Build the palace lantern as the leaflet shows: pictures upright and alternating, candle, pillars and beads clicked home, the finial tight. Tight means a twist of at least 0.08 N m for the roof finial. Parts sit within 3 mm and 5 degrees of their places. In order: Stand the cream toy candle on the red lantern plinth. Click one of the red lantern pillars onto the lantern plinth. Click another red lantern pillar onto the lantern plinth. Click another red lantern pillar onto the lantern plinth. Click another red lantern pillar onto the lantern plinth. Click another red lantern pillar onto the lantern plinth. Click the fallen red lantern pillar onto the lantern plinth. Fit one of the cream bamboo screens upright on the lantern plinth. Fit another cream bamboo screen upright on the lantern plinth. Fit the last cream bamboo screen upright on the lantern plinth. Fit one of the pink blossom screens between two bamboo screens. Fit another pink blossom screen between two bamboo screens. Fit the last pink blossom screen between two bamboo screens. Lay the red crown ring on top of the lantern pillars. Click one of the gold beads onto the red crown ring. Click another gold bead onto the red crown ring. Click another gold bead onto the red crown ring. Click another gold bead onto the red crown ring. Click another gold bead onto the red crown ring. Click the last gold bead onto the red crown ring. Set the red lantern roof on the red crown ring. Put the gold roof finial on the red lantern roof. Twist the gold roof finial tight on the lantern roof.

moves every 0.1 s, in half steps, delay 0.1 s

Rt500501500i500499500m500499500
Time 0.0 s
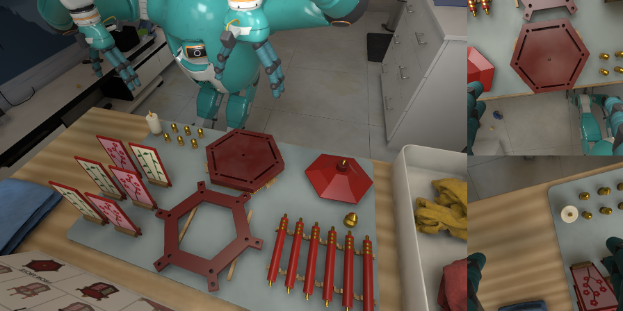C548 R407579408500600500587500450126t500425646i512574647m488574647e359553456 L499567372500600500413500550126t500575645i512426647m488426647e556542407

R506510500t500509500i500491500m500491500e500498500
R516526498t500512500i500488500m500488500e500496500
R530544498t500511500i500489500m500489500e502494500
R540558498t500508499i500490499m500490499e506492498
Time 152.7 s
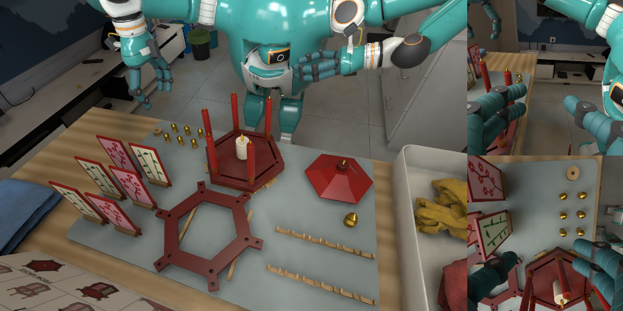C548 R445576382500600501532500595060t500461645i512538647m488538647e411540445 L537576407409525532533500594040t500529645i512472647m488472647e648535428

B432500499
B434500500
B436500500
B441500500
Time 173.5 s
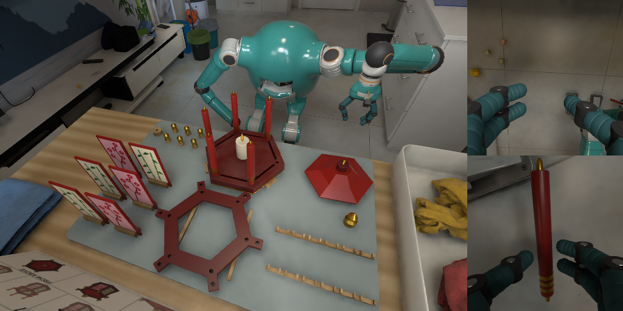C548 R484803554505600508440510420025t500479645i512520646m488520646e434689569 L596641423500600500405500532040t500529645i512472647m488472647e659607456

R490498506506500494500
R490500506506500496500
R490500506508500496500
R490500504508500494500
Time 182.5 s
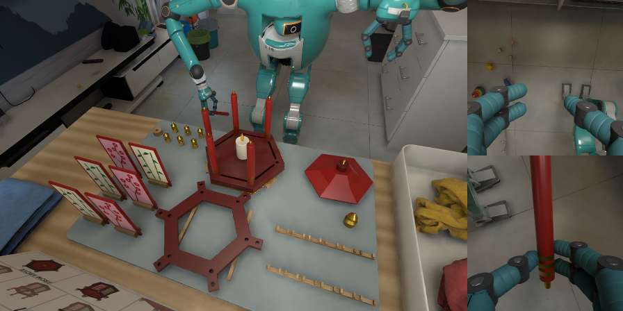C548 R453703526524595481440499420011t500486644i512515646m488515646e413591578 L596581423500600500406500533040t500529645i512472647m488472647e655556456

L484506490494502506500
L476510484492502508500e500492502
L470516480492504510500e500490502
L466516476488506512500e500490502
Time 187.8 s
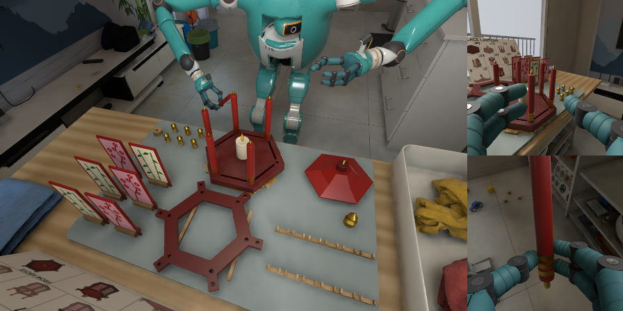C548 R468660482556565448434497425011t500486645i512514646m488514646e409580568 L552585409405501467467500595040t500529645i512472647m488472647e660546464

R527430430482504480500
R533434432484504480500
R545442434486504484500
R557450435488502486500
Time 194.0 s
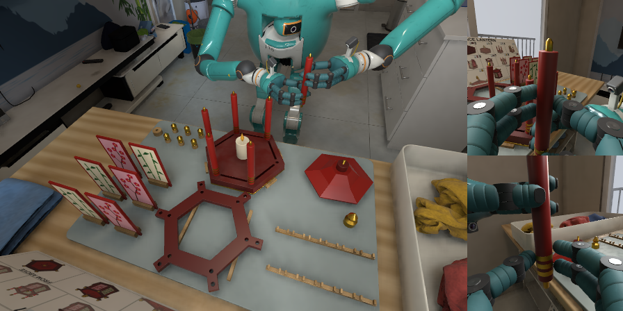C548 R540602406568498427427500432020t500481646i512517645m488517646e456623505 L542586405405501467467500595011t500514645i512486646m488486646e652546456

Rt500495500
hold
hold
Ri500501500
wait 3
R494500506
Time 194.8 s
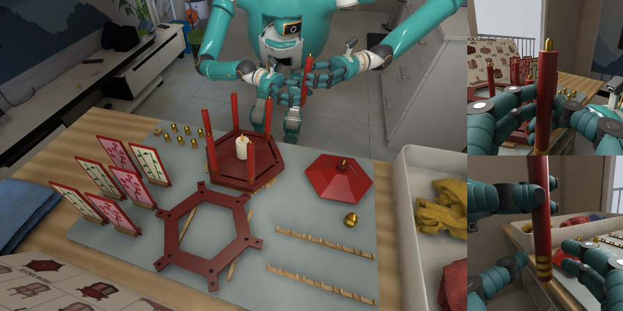C548 R540602406568498427427500432035t500473646i512525646m488525647e456623505 L542586405405501467467500595011t500514645i512486646m488486646e652546456

R488500512
R480500520
R476500526
R474502526
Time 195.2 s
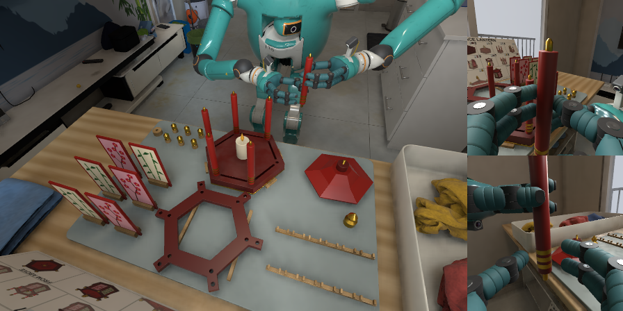C548 R536602410568499427427501432035t500473646i512525646m488525647e453624509 L542586405405501467467500595011t500514645i512486646m488486646e652546456

R478502524
R484500516
R490500510
hold
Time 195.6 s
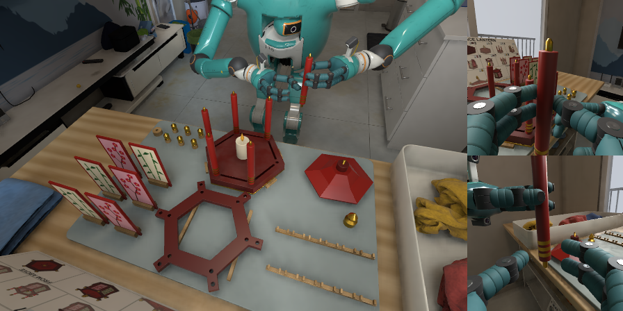C548 R533602413568498427427501432035t500473646i512525646m488525647e450625512 L542586405405501467467500595011t500514645i512486646m488486646e652546456

hold
R498498504t500501500m500499500 L498500498
R484498518t500503499i500498500m500498499 L496500490
R466500536t500508498i500494499m500494498 L492500480e484494488
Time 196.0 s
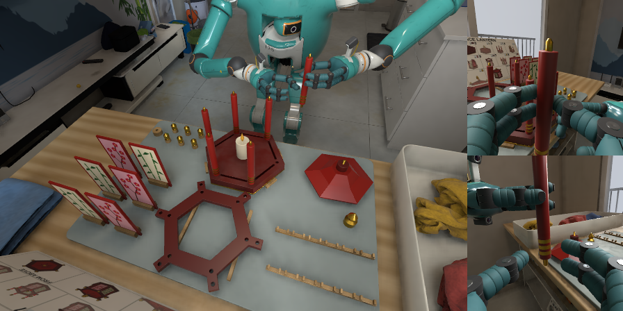C548 R532602414568498427427500432034t500474646i512525646m488525647e449625513 L542586405405501467467500595011t500514645i512486646m488486646e652546456

R447502555t500503499i500498499m500498499e443492557 L486502470
R435502567t500507498i500495499m500494499 L484502460
R437494561504498506500t500497501i500501501m500502501 L484502458
R445490549510494516500 L484504456
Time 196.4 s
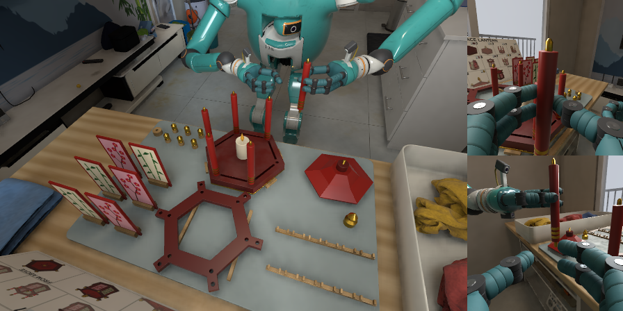C548 R520602426568499427427500432023t500480644i512521646m488520645e438624524 L539586398405501468468500595011t500514645i512486646m488486646e647545452

R452478532516492524500 L484502456
R458476520518492528500 L484504456
R460474514520490532500 L484504456
R460476512520490532500 L484502458502500498500
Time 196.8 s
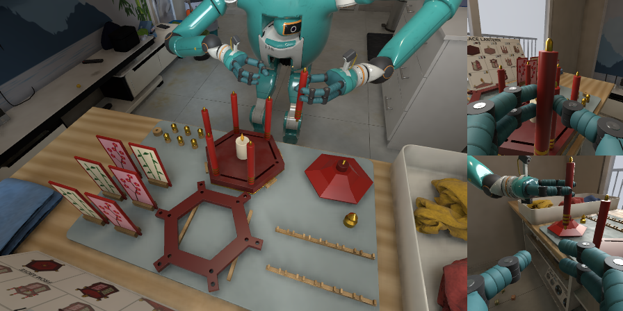C548 R510598433570520431431496428029t500476645i512522647m488523646e423607528 L535587388405501468468500595011t500514644i512486646m488486646e641546447

R462474512520490532500 L484502458
R462474512520490532500 L482502456
R462474512520490532500 L482504458
R462474514520492530500 L482504458
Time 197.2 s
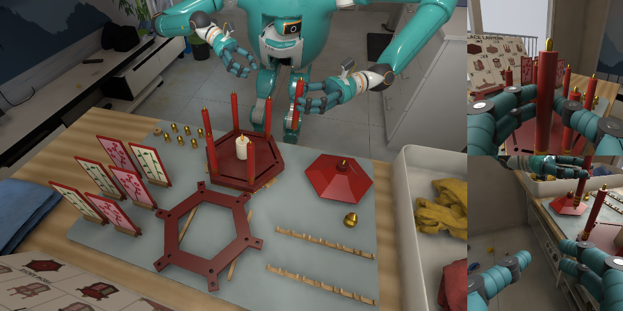C548 R502593436566546441437491422030t500476645i512522647m488523646e415586525 L531587379405502468468499595011t500514644i512486646m488486646e633547443

R462474514522492530500 L480506460
R462476514522490532500 L478510462e458510480
R464474514520490532500 L476514464
R464474512520492532500 L474516466
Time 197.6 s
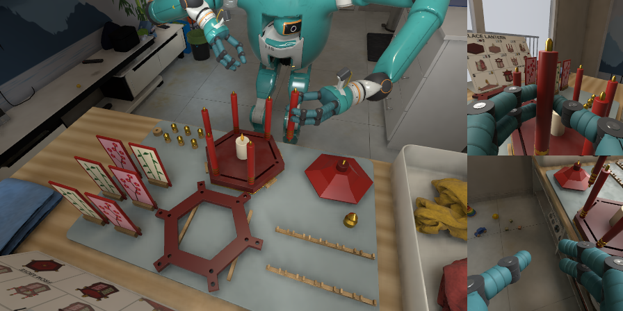C548 R492587440555571456446490416030t500476645i512522647m488523646e415570520 L526589370405502468468499595011t500514644i512486646m488486646e622550438

R464476512520492532500 L476518472
R464474512520490532500 L478516476
R464474512520490532500 L482516480
R464474512520492532500 L486516484
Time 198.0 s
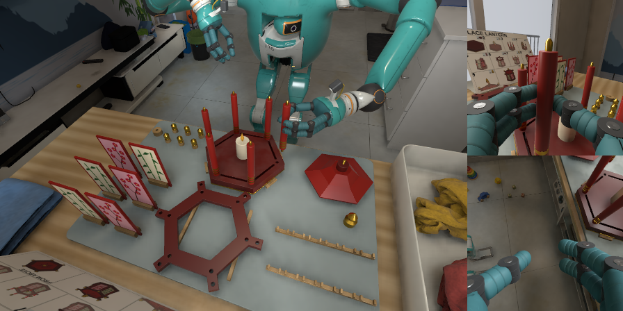C548 R485583443541586469453491412030t500476645i512522647m488523646e417563515 L522593365405502468468499595011t500514644i512486646m488486646e616554436

R464474514520492532500 L492514490
R464476514520492532500 L496514494
R464476512520492532500e524454474 L498512498
R466478512520490532500e524444480 L500512500e500506500
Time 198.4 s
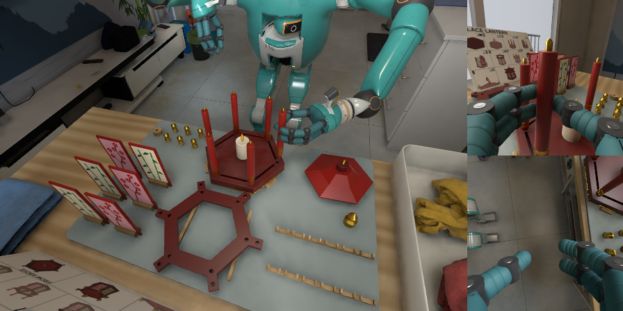C548 R476578446521596485461494408030t500476645i512522647m488523646e421555509 L520596363405502468468499595011t500514644i512486646m488486646e612557435

R468480512518492528500e522444488 L500510500
R474482510516494522500e518454494 L500508500
R482486506510496516500 L500502500
R490494502506498510500e508480498 L500504500
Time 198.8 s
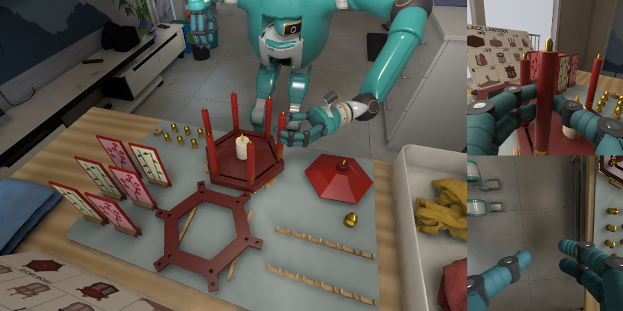C548 R469574449502600499467500406030t500476645i512522647m488523646e427542505 L520598363405502468468499595011t500514644i512486646m488486646e612559434

R494498500
R498500500
hold
hold
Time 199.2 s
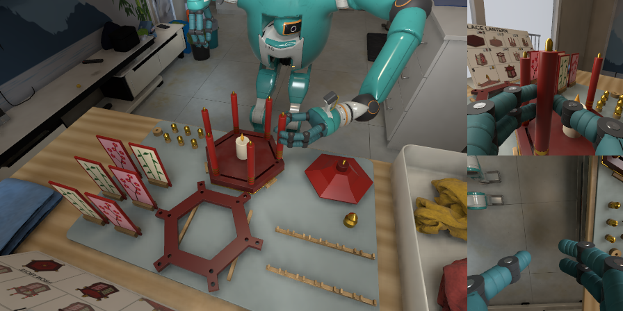C548 R469574449501600500467500406030t500476645i512522647m488523646e427541506 L520598363405502468468499595011t500514644i512486646m488486646e612559435

hold
L498502500500500502500
L498506500
L496508500500500502500
L496506500
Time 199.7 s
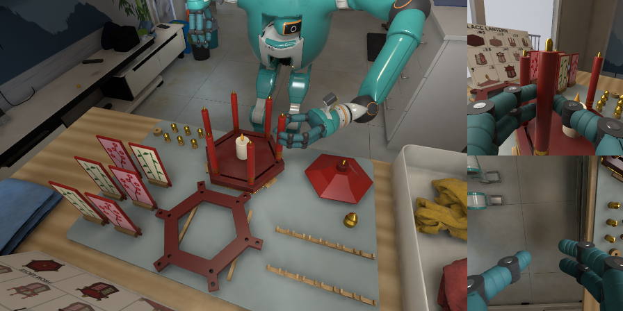C548 R469573449501600500467500406030t500476645i512522647m488523646e427541506 L520599363405501468468499595011t500514644i512486646m488486646e611560434

L498504500500500502500
hold
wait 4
L500502500
hold
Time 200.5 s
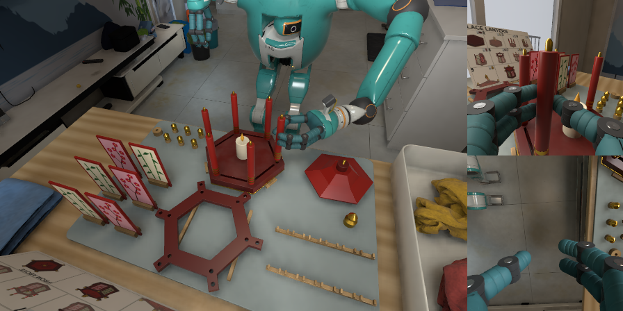C548 R469573449501600500467500406030t500476645i512522647m488523646e427541506 L519600363405500468468498595011t500514644i512486646m488486646e611561434

L500504500
hold
L500504500
hold
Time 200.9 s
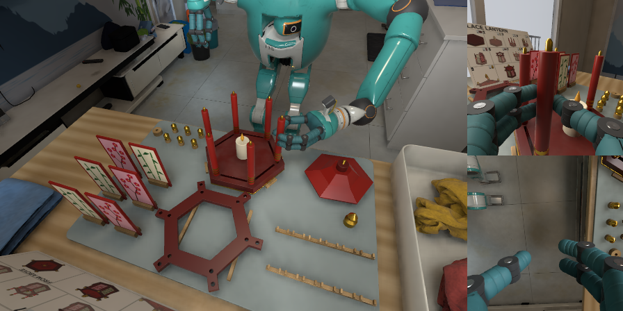C548 R469573449501600500467500406030t500476645i512522647m488523646e427541506 L519600363405500468468498595011t500514644i512486646m488486646e611561434

L500504500
hold
L500504500
hold
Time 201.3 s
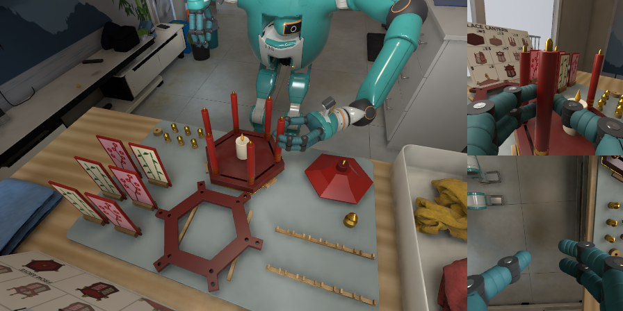C548 R469573449501600500467500406030t500476645i512522647m488523646e427541506 L519601363405500468468498595011t500514644i512486646m488486646e611562434

L498504500
hold
hold
hold
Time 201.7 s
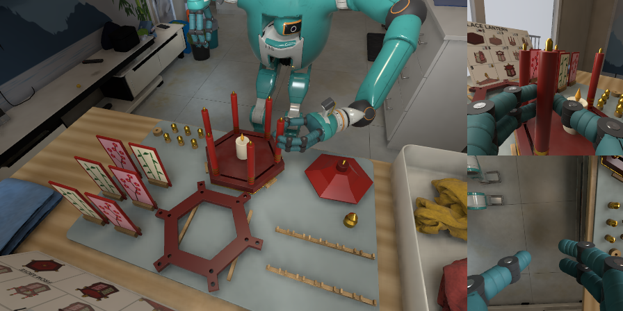C548 R469573449501600500467500406030t500476645i512522647m488523646e427541506 L519602363405500468468498595011t500514644i512486646m488486646e610562434

L500500500
L500502500
L500504500
L500506500
hold
L500504500
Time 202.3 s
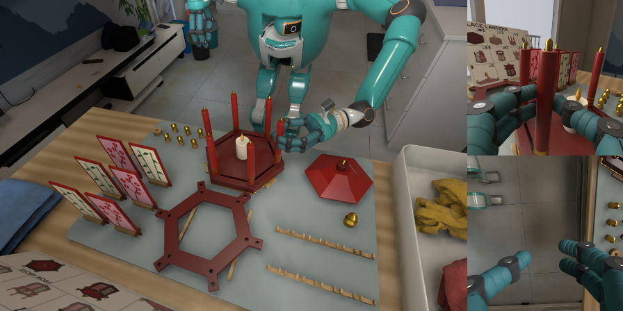C548 R469573449501600500467500406030t500476645i512522647m488523646e427541506 L519603363405500468468498595011t500514644i512486646m488486646e610563434

L500506500
hold
L500504502
L500506502
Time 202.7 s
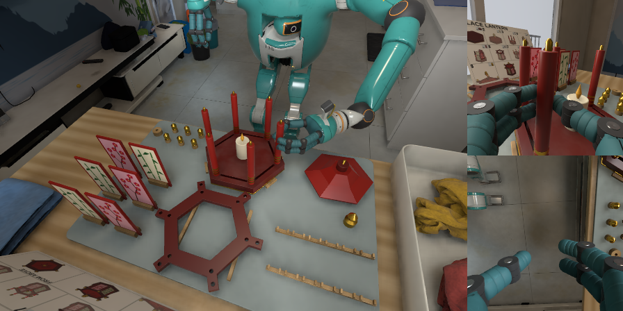C548 R469573449501600500467500406030t500476645i512522647m488523646e427541506 L519604363405500468468498595011t500514644i512486646m488486646e610564434

L500506500
hold
hold
hold
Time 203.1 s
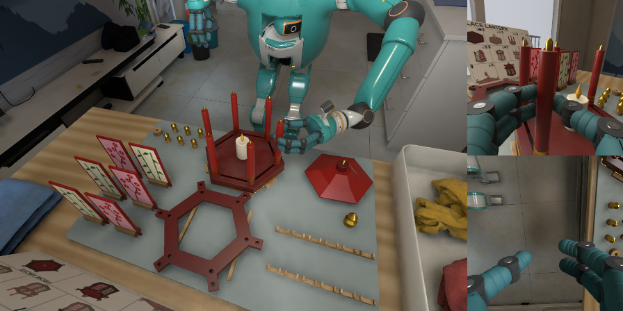C548 R469573449501600500467500406030t500476645i512522647m488523646e427541506 L519604363405500468468499595010t500514644i512486646m488486646e610564434

R500500500 L500506500
L500506500
L500506500
L500508500
Lt500476488i500521490m500521491
L500510500
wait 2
L500504500
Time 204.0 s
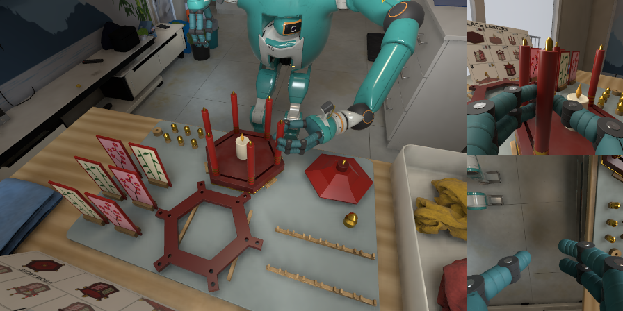C548 R469573449501600500467500406030t500476645i512522647m488523646e427541506 L519604363405499468468499595010t500514644i512487646m488486646e610564434

L500498500
hold
hold
hold
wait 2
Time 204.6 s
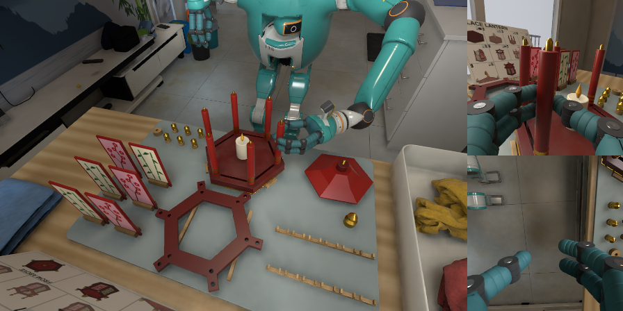C548 R469573449501600500467500406030t500476645i512522647m488523646e427541506 L519604363405500468468498595010t500514644i512487646m488486646e610564434

L500496500
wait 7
L500494500
L500492500
hold
hold
hold
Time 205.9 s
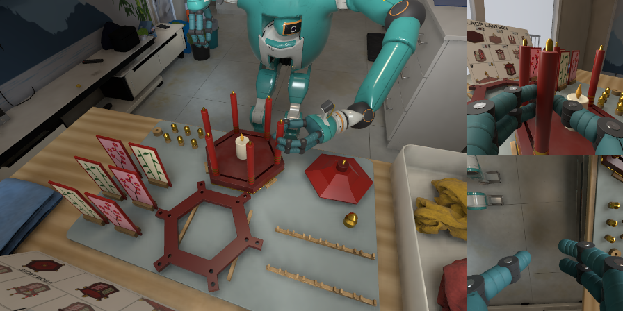C548 R469574449501600500467500406030t500476645i512522647m488523646e427541506 L519603363405500468468498595010t500514644i512487646m488486646e610563434

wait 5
Lt500486494i500512495m500512495
Lt500499500i500501500m500501500
Lt500501500i500499500m500499500
Lt500502500i500497500m500497500
Lt500503500i500496500m500496500
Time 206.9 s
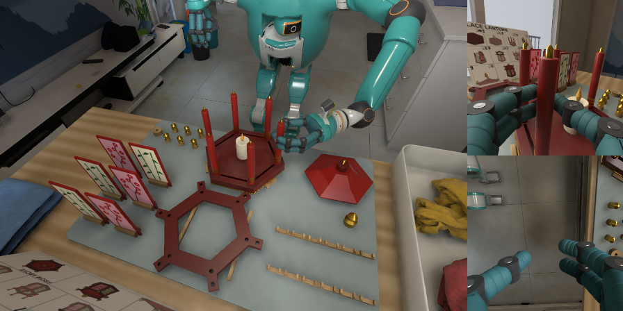C548 R469573449501600500467500406030t500476645i512522647m488523646e427541506 L519602363405500468468499595013t500516645i512486646m488486646e610563434

Lt500507500i500492500m500492500
Lt500513500i500489500m500488500
Lt500510500i500490500
hold
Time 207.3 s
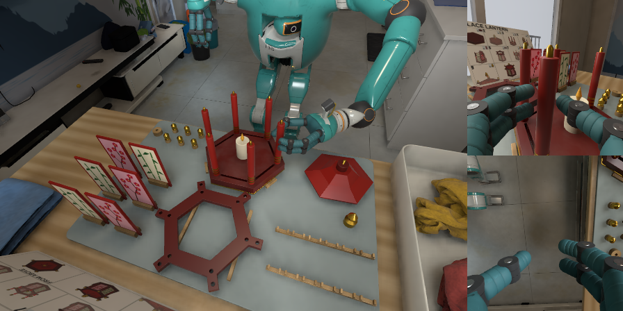C548 R469574449501600500467500406030t500476645i512522647m488523646e427541506 L519603363405500468468498595027t500523645i512479646m488478646e610563434

hold
hold
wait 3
L504500502
L512500504
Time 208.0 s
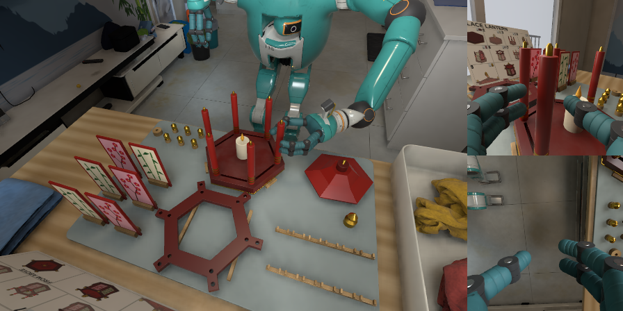C548 R469573449501600500467500406030t500476645i512522647m488523646e427541506 L519603363405500468468498595039t500529645i512472646m488472646e610563434

L526498508
L538498512
L552494511498504500500
L566486509498510500500e532478508
